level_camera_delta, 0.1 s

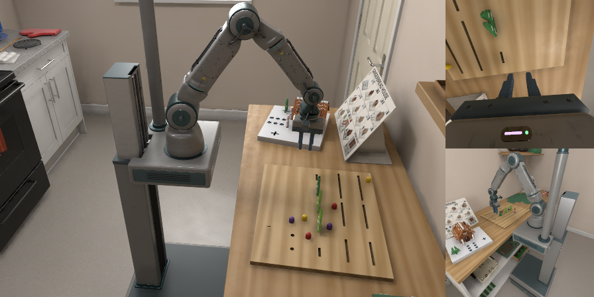R 304 844 1301, 0 100 0, -97 0 23, 25. Base. Camera 984, -1 55 84, 100 1 0

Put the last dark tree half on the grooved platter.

R515501450500497500500 B500500500
